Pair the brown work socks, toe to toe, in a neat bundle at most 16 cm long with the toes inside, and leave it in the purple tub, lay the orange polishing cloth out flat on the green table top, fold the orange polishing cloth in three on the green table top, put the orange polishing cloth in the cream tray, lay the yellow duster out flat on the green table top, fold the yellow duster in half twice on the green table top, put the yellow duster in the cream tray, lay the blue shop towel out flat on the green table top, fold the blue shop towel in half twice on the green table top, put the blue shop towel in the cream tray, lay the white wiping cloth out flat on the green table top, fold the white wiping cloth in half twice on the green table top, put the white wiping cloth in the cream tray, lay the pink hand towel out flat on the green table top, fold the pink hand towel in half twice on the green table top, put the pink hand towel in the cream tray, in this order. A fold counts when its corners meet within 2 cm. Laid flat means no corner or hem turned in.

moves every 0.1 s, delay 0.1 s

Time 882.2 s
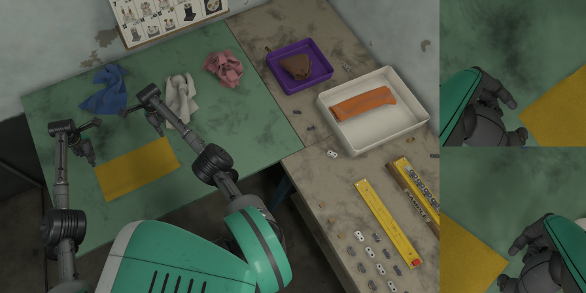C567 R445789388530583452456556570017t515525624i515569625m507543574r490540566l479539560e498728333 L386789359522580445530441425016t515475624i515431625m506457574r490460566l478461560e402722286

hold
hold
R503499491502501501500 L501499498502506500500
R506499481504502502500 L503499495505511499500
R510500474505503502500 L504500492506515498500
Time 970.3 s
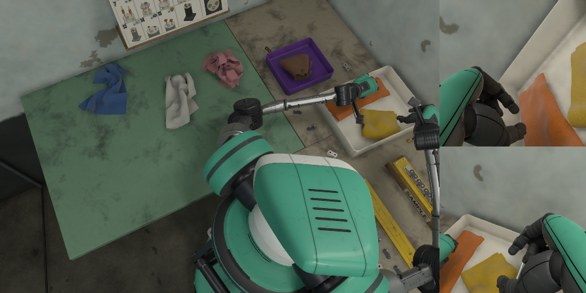C567 R652739379481585548586491550018t515523624i515570626m507544574r490540566l479539559e647733265 L642784427526589539412538471006t515468624i515438626m506456574r491460566l479461559e523757390

L491497488494511495500t500504500i500496500
L491498488494512495500t500502500i500498500
L492501488493514496500t500504500i499495500
L492502488492515497500t500502500i499498500e484481513
L493504489492516497500t500504500i500495500
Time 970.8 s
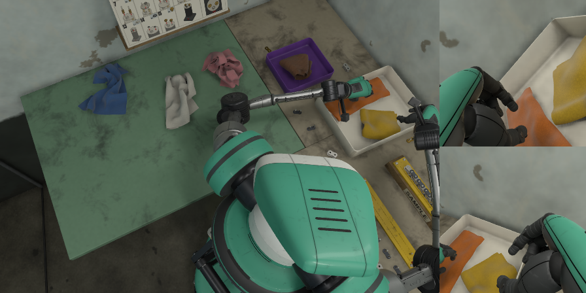C567 R652739379481585549586491550018t515523624i515570626m507544574r490540566l479539559e647733265 L639783420539589522411543486013t515473624i515433625m506456574r491460566l479461559e514752394

L494507489492516497500t500502500i500498500
L495509490492516497500t500504500i500495500
L496509491493515497500i500497500
L498506493495510497500
hold
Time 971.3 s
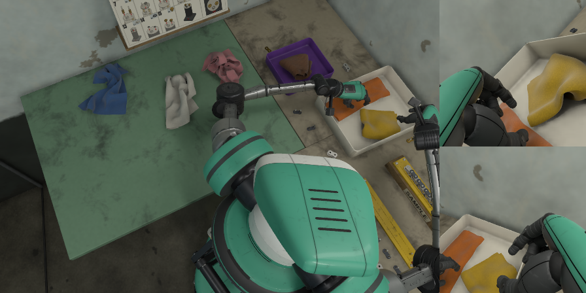C567 R652739379481585548586491550018t515523624i515570626m507544574r490540566l479539559e647733265 L636787414547588500412547504020t515478624i515428625m506456574r491460566l479461559e512748396

L500499499499501500500
L500499500
hold
R502500495t500501500 L500496499500497502500
R507500486 L499488497500492504500
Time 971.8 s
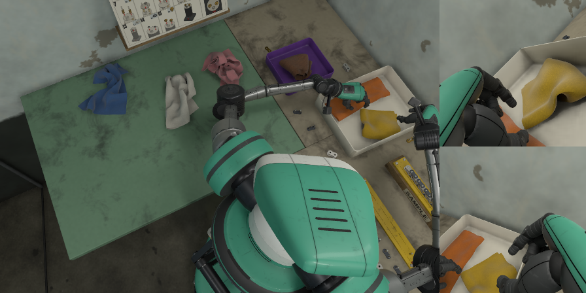C567 R652739379481585548586491550018t515523624i515570626m507544574r490540566l479539559e647733264 L636787414547588498412547504021t514478624i515428625m506456574r491460566l479461559e512748397

R512500478 L499481495499487506500e495479510
R513500475i500499500 L499479493499486506500
R512500477e504499477 L500480494498485506500t501500500i500501500
R511499479 L500481496498485506500
R511499481 L501483497499484507500t500499500
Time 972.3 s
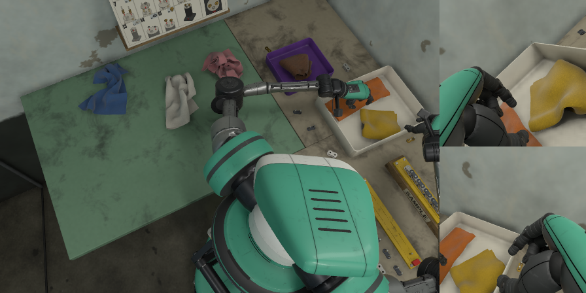C567 R658739369482585549586490550017t515524624i515569626m507544574r490540566l479539559e649734253 L636779412538592505409538484021t515478624i515428625m506456574r491460566l479461559e511742399

R511500482 L501485497499484507500
R510500483 L501487496499485506500i500501500
R508500484 L500490496499485506500
R507499487 L501493496498485506500
R506499489 L501495497495484506500
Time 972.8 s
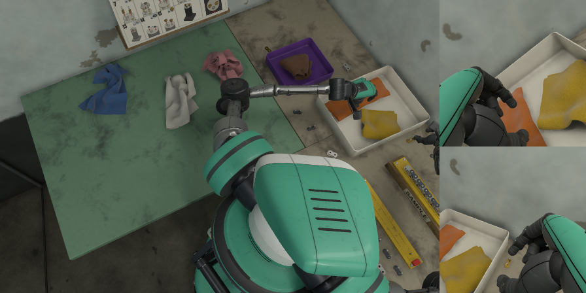C567 R662739360481585549586490550017t515524624i515569626m507544574r490540566l479539559e650734245 L635772410525596512413528459019t515477624i515429626m506456574r491460566l479461559e518743398

R506500489 L502496498494484506500
R506501489 L502497498493484505500
R506501490 L502497498493484505500
R506501490 L501498498493484505500
R506501491 L501498498493484505500
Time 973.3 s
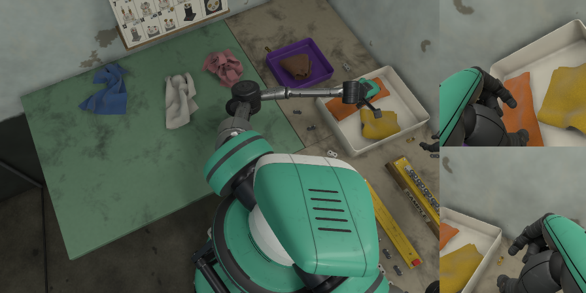C567 R666739355481585549586490550017t515524624i515569626m507544574r490540566l479539559e650735240 L636771409514599506426514434019t515477624i515429626m506456574r491460566l479461559e528744396

R506501491 L501497499493484505500
R505502491 L502498499493484506500t500499500i500501500e521495496
R505502491 L502498498493484506500
R505501492 L502498498493484505500
R504501493 L501498498493484505500
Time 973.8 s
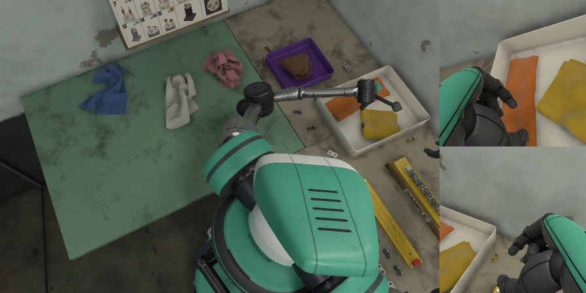C567 R669740351481585549586491550017t515524624i515569626m507544574r490540566l479539559e649735236 L636770408505600496447499415018t515476624i515430626m506456574r491460566l479461559e538743394

R503502493 L501499499493484505500
R503502494 L501499498493484505500
R503501495e500497494 L501499498493484505500
R502501496 L501499498493484505500
R502501497 L501499498493484505500
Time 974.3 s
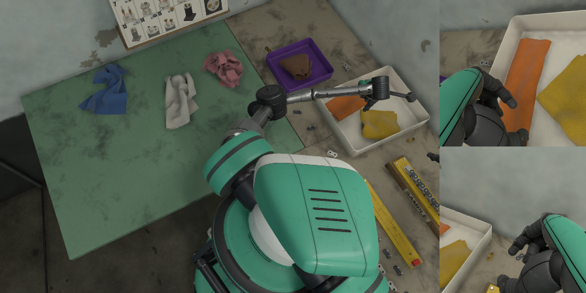C567 R670741348481585548586491550017t515524624i515569626m507544574r490540566l479539559e649734233 L637770407500599483474484405018t515476624i515430626m506456574r491460566l479461559e548740390

R501501498 L501499497493484505500
L501500497493484503500
L500501497492483501500
L500502497491483498500
L499504496491483497500
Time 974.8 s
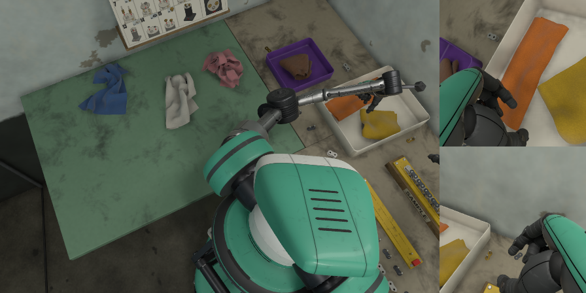C567 R671742347481585549586491550017t515524624i515569626m507544574r490540566l479539559e649734232 L637770405502595470503470405018t515476624i515430626m506456574r491460566l479461559e555739386

L499506495491483497500
L499507493491483498500
L499508492490483497500
L499509493490483497500e498507498
L499510493491483497500
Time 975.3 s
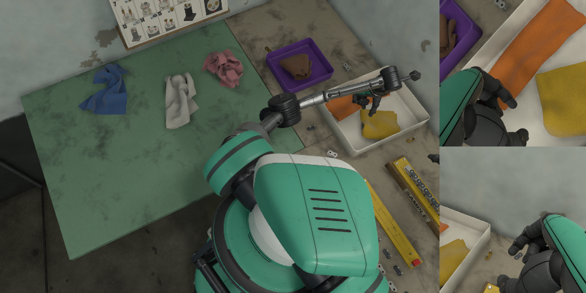C567 R671742347481585548586491550017t515524624i515569626m507544574r490540566l479539559e649734232 L637773401518589458528454416018t515476624i515430626m506456574r491460566l479461559e555743384

L499510494491483497500
L499511493491483497500
L499511495490483497500
L500512495492486498500
L500512497495491498500
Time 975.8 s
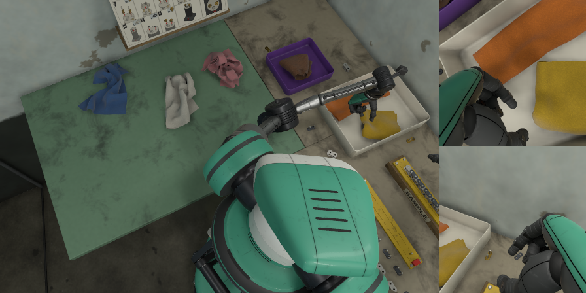C567 R671742347481585548586491550017t515524624i515569626m507544574r490540566l479539559e649734232 L638778398536580452548440436018t515476624i515430626m506456574r491460566l479461559e554748382

L500512497497495498500
L500513497498496498500
L501515497498496499500
L501517497499496499500
L501518498499497498500
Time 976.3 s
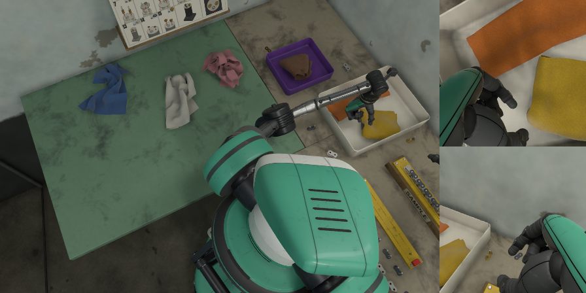C567 R671742347481585548586491550017t515524624i515569626m507544574r490540566l479539559e649734232 L638785396543577452552436444018t515476624i515430626m506456574r491460566l479461559e552752380

L501519499498497498500
L500515500498497499500
hold
L500501499
hold
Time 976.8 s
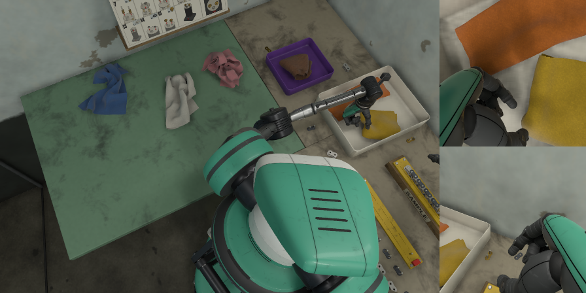C567 R671742347481585548586491550017t515524624i515569626m507544574r490540566l479539559e649734232 L639792396546575452553434447018t515476624i515430626m506456574r491460566l479461559e551755379

hold
L502501499
L504502498
L505503497
L505503496
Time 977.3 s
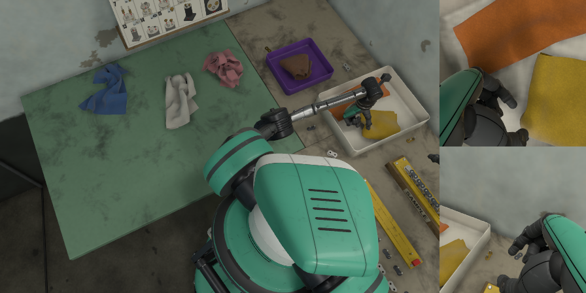C567 R671742347481585548586491550017t515524624i515569626m507544574r490540566l479539559e649734232 L640793395546575452553434447018t515476624i515430626m506456574r491460566l479461559e552755378

L505502496
L505500497
L506499497
L506499497
L506499496e503496501
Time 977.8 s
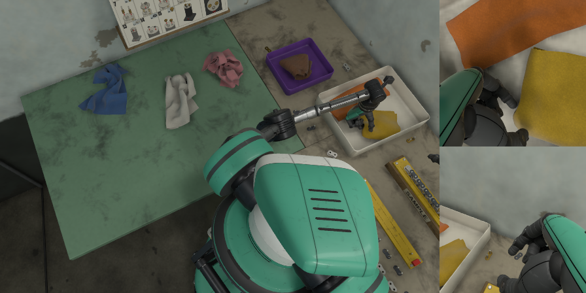C567 R671742347481585548586491550017t515524624i515569626m507544574r490540566l479539559e649734232 L643793394546575452553434447018t515476624i515430626m506456574r491460566l479461559e554754377

L505500497
L505500497e502494503
L506499497
L507499497e504492502
L507500497
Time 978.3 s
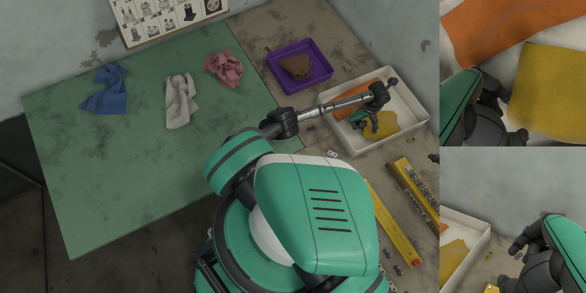C567 R671741347481585549586490550017t515524624i515569626m507544574r490540566l479539559e649734232 L646793392546575452553434447018t515476624i515430626m506456574r491460566l479461559e556751378

hold
hold
hold
L499501501t500497500i500503500
L499502503
L499502504t500493499i500507499m500500498r499500498l500500499
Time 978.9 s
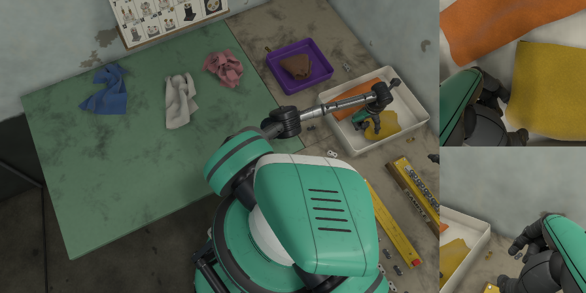C567 R671742347481585548586491550017t515524624i515569626m507544574r490540566l479539559e649734232 L647794392546575452553434447016t515475624i515431626m506456574r491460566l479461559e557750378

L500501504t500496500i500504500m499500500r499500500l500500501
L500501503t500496500i500504500m500500501r500500501l500500501
L500501502t500497500i500504500m500500501
L499501501t500496500i500505500
Lt500496500i500504500
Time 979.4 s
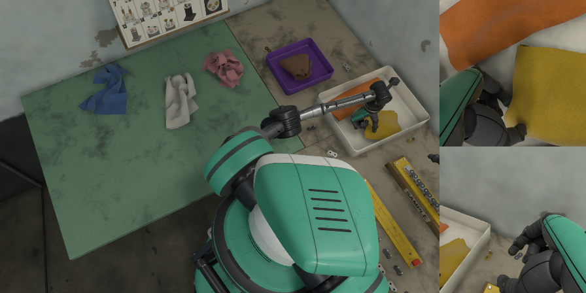C567 R671742347481585548586491550017t515524624i515569626m507544574r490540566l479539559e649734232 L647794394546575452553434447006t515468624i516438625m506457574r490460566l479461560e557750378

Lt500496500i501505500
Lt500496500i501505500
Lt500496500i501505500
Lt499496500i500505500
Lt499495500i500506499
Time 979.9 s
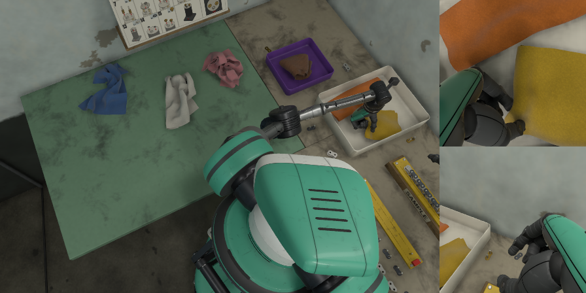C567 R671742347481585548586491550017t515524624i515569626m507544574r490540566l479539559e649734232 L647795394546575452553434447000t515463625i517445626m506457574r490460566l479461560e557750378

Lt500494500i501507499
Lt500492499i501507498
L500500500t501493498l500500499
Lt501487496i502511497m500500498r500500498l500500498
Lt502483494i503515495m500500497r500500497l501500497
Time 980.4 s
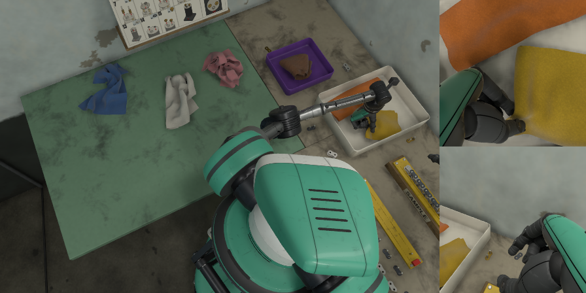C567 R671742347481585548586491550017t515524624i515569626m507544574r490540566l479539559e649734232 L647795394546575452553434447000t515464626i517447626m506456574r490460566l478461559e557750378

Lt501482494m500500497r500500497
Lm500500497r500500497l501499497
Lm500500497r500500497
Lm500500497r500500497l500500498
L500496500501500501500m500500497r500500497l500500498
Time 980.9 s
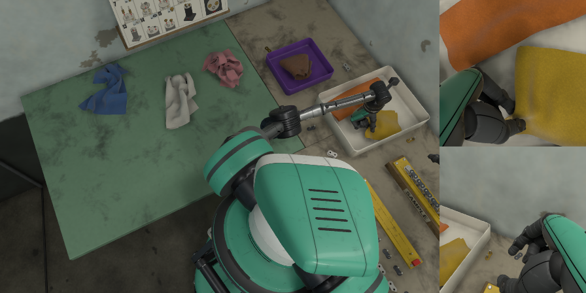C567 R671742347481585548586491550017t515524624i515569626m507544574r490540566l479539559e649734232 L647795394546575452553434447000t516463626i519447626m506456569r490460561l479460555e557750378

L500491501503501502500m500500497l500500498e502491504
L500487501504502503500m500500497r500499497l500499498
L500485502504502503500m500500497l500499498e504486506
L500485502503502503500m500499498
L499483504503502503500m500499498r499499499l500499499
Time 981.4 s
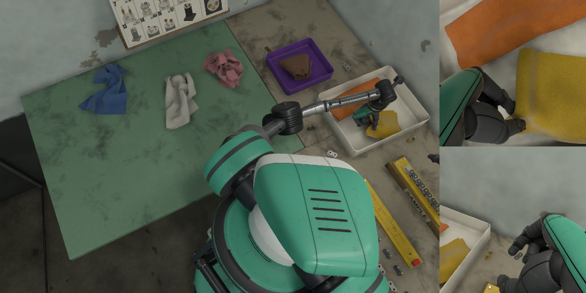C567 R671742347481585548586491550017t515524624i515569626m507544574r490540566l479539559e649734232 L647789395542579456554439442000t516463626i519447626m506456564r491459557l479459552e559745380

L500481503504503504500l500499499
L500479503506505505500r499499499e508480504
L500477505507507506500r500499499
L499476507507507506500e507476504
L500475507507507505500
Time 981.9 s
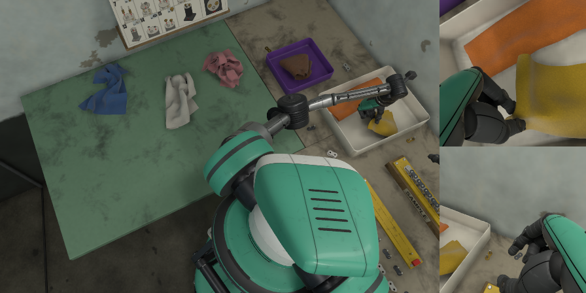C567 R671742347481585548586491550017t515524624i515569626m507544574r490540566l479539559e649734232 L646779397531587460553450432000t516463626i519447626m506455563r490458556l478458551e562735381

L499474509507506505500e506474503
L499472509507507505500r500499500
L499470510507507505500e507473500
L500479506505505504500
hold
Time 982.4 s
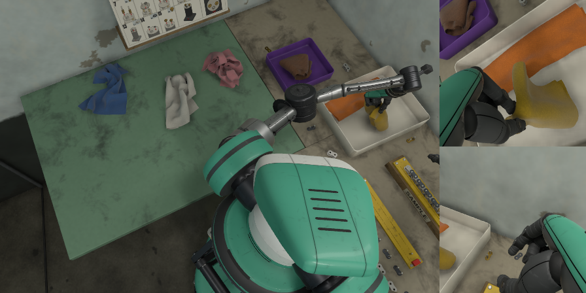C567 R671742347481585548586491550017t515524624i515569626m507544574r490540566l479539559e649734232 L646766402519593468549462421000t516463626i519447626m506455563r490457556l478458551e566723381

hold
hold
hold
hold
hold
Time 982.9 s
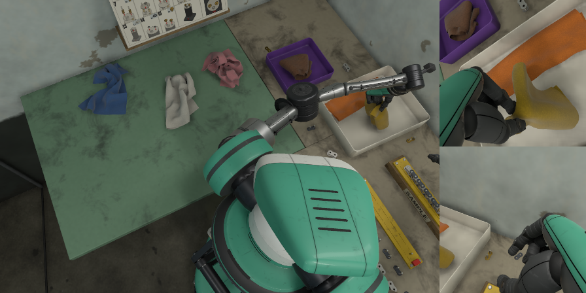C567 R671742347481585548586491550017t515524624i515569626m507544574r490540566l479539559e649734232 L646766402519593468549463421000t516463626i519447626m506455563r490457556l478458551e566723381

hold
hold
R501500502501499502500 L499495503503506500500
R502501503503498503500 L498490506505512500500
R503502504504497504500 L497488507506516501500
R503502505504497504500 L497489506506516501500
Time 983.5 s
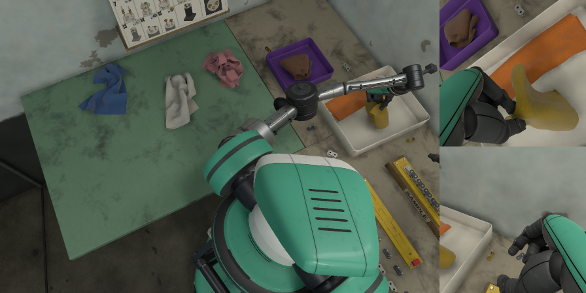C567 R671742348478584550585492551017t515524624i515569626m507544574r490540566l479539559e649735232 L645764404515594470541467415000t516463626i519447626m506455563r490457556l478458551e564723383

R502502506503497504500 L497489505506516501500
R502503505503498504500 L497489506506516501500
R502503505503498504500 L497489506506516501500
R502503506504497505500 L497489506506516501500
R502502506504497505500 L497490505506516501500
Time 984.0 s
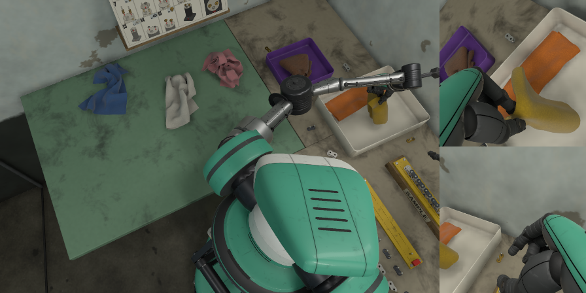C567 R672743351470579553583495555017t515524624i515569626m507544574r490540566l479539559e648737234 L643759407506597478515477404000t516462626i519447626m506455563r490457556l478458551e560721387

R501503506503497504500 L497491505506516501500
R501503506503498504500 L498492504506516500500
R500504507503498504500 L498492504506516500500
R500504507503498504500 L498494504506515501500e489495509
R500503507503497504500 L498494504506515501500
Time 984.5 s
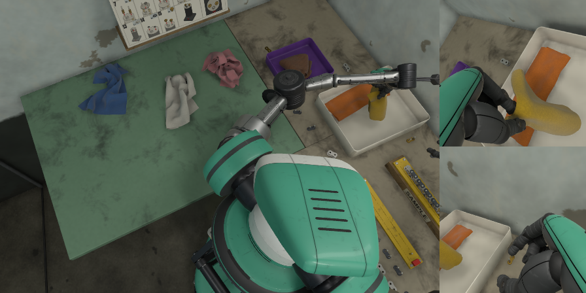C567 R672745354461573556581498559017t515524624i515569626m507544574r490540566l479539559e648739236 L642754409500599487488487402000t516462626i519447626m506455563r490457556l478458551e554720392

R500503506503498503500 L498495504505516499500
R499502507503499502500 L498494504503516497500
R498503507 L497496504502516497500
R498503508501500501500 L497495504501516497500
R498504508501500501500 L497496504502516497500
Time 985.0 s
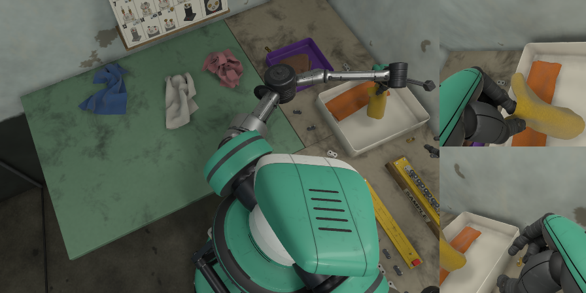C567 R672746358457569558580499561017t515524624i515569626m507544574r490540566l479539559e648741239 L641752412499600495461495408000t516462626i519447626m506455563r490457556l478458551e547720396

R498504508502500501500 L497496504502516497500
R498504508502501501500 L496497504502516497500
R498504508502501501500 L496496504501516496500
R498504508502500501500 L497496503502516496500
R497505509 L497496503502516497500
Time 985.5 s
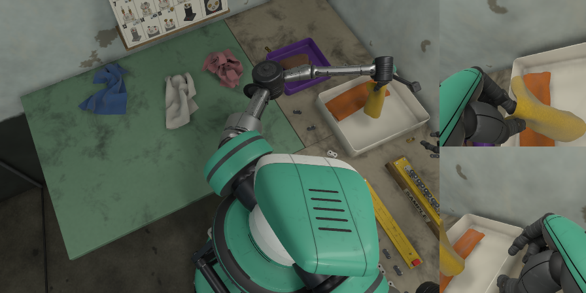C567 R671748362456567560580499560017t515524624i515569626m507544574r490540566l479539559e647743242 L640750414504600498437500422000t516462626i519447626m506455563r490457556l478458551e538722400

R497505509501500501500e499500506 L497497503502516497500
R497505509502500502500 L497496504501516497500
R497504509 L497497504501516497500
R496505510501500501500 L497498503502516497500
R497504510501501501500 L497497503502516496500
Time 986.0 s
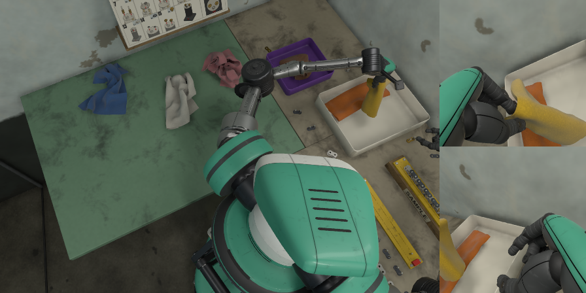C567 R669751367454564561580499561017t515524624i515569626m507544574r490540566l479539559e646744245 L638749416508600499418506443000t516462626i519447626m506455563r490457556l478458551e531723402

R497504510502500501500 L497497503502517496500
R496505510502500501500 L497498504502516497500
R496505510502500501500 L497498503502516497500e491499502
R496505511 L497498503501516497500
R496505511502500501500 L497498503501516497500
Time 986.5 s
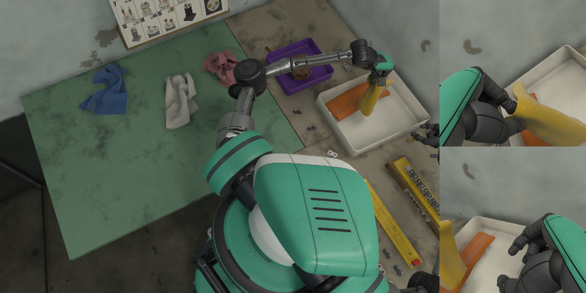C567 R667753372453561563580499560017t515524624i515569626m507544574r490540566l479539559e645746249 L637748417513599500406513469000t516462626i519447626m506455563r490457556l478458551e525723403

R495506511 L497498502502516497500
R495507511502500501500 L497498502502516497500
R495506511 L497499502502516497500
R494506512501500501500 L498499502502516497500
R494505512501501502500 L498499501502516497500
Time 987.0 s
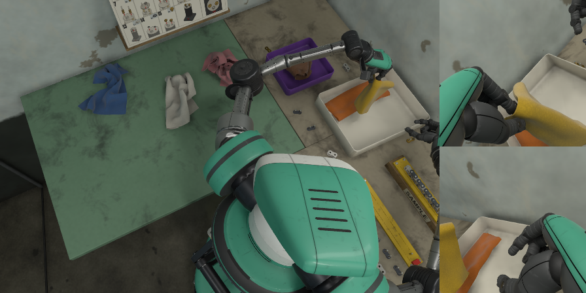C567 R665756378452559564580499561017t515524624i515569626m507544574r490540566l479539559e643748254 L636747418518598499402518496000t516462626i519447626m506455563r490457556l478458551e524725403

R494504511502501502500 L498500501501515497500
R496503507 L498500501501510498500
hold
L500499499500501500500
hold
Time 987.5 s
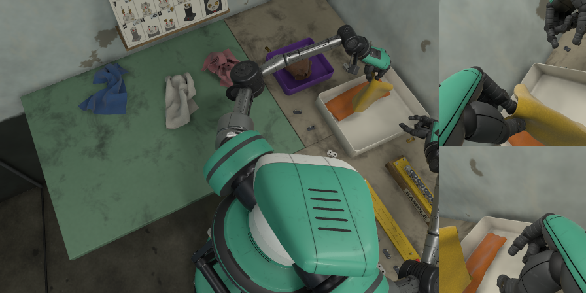C567 R663758382451557566580500560017t515524624i515569626m507544574r490540566l479539559e642749256 L636747419521598498403521514000t516462626i519447626m506455563r490457556l478458551e525726403

hold
hold
hold
hold
hold
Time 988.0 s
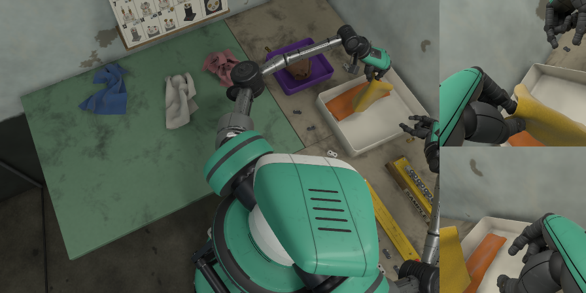C567 R663758382451557566580500560017t515524624i515569626m507544574r490540566l479539559e642749256 L636747419521598497403521514000t516462626i519447626m506455563r490457556l478458551e525726403

hold
hold
hold
hold
hold
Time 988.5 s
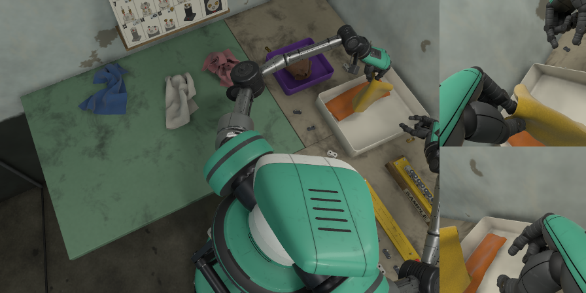C567 R663758382451557566580499560017t515524624i515569626m507544574r490540566l479539559e642749256 L636747419521598497403521514000t516462626i519447626m506455563r490457556l478458551e525726403

hold
hold
hold
hold
R504496509499496494500t500499500i499501500
R508493519499492489500t500498500i499502500
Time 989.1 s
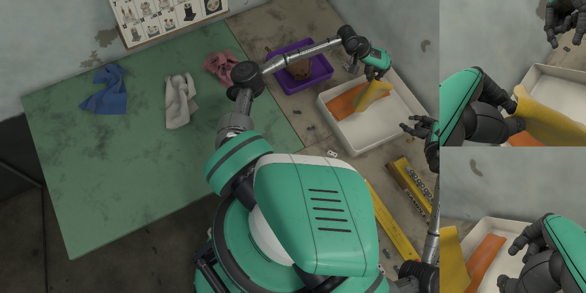C567 R664758383451558565579498561017t515524624i515569626m507544574r490540566l479539559e642748257 L636747419521598497403521514000t516462626i519447626m506455563r490457556l478458551e525726403

R509491525498490486500i500502500
R507493524498491486500t500498500i500502500
R505492522498491485500t500498500i500502500
R504492520498491485500i500502500
R502493519498491486500t500498500i500502500
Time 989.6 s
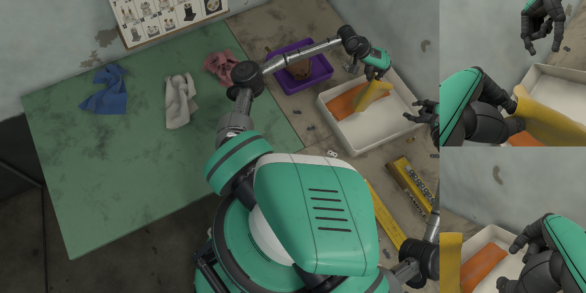C567 R667754394457572555565482574022t515521624i515573626m507544574r490540566l479539559e641740272 L636747419521598497403521514000t516462626i519447626m506455563r490457556l478458551e525726403

R500494518499491486500t500498500i500502500
R498495518499491486500t500498500i500502500
R497495517498491485500t500498500
R495496517498491485500t500498500i500502500
R495497516498491486500t500498500
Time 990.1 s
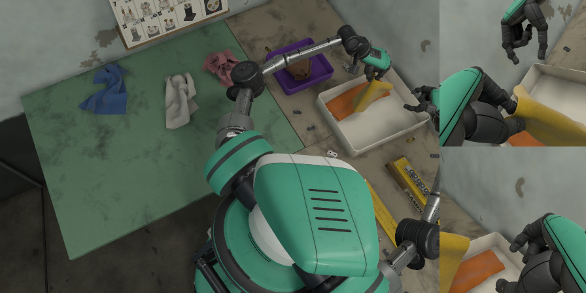C567 R667752403468583546546470584026t515518624i515575626m507544574r490540566l479539559e637732284 L636747419521598497403521514000t516462626i519447626m506455563r490457556l478458551e525726403

R494497515498491486500t501498500i500502500
R493497514499492487500
R491499512499495491500t500499500
R489500511
R486501509
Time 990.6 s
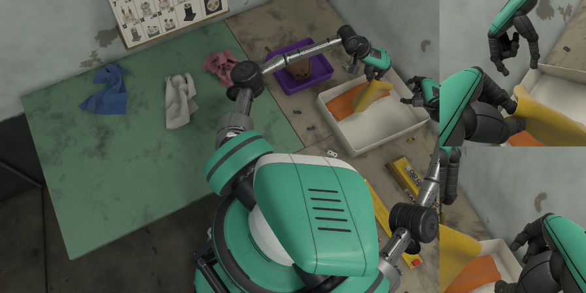C567 R663752410478588541530466589029t515517624i515577626m507544574r490540566l479539559e632727293 L636747419521598497403521514000t516462626i519447626m506455563r490457556l478458551e525726403

R484501508
R482502506
R482501506
R484502505
R486502504
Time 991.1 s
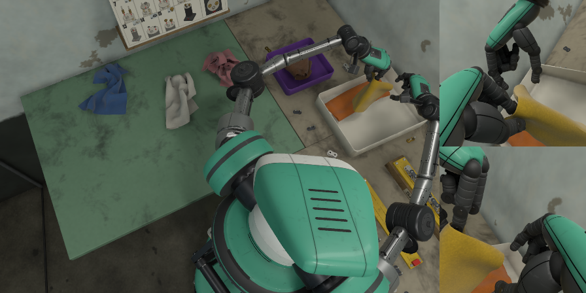C567 R655753413478588542531466589029t515517624i515577626m507544574r490540566l479539559e631729293 L636747419521598497403521514000t516462626i519447626m506455563r490457556l478458551e525726403

R487502503e502502498
R488502502
R492501501
hold
hold
